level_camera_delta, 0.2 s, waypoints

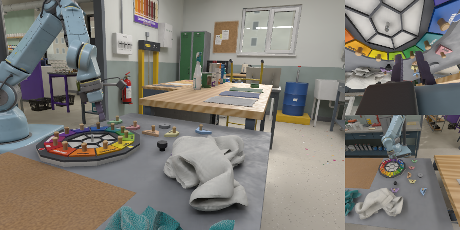R -226 175 705, 24 97 7, -28 0 96, 25. Base. Camera 268, 1 23 97, 100 -3 0

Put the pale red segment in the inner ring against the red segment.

R522502543498484508504 B500500500
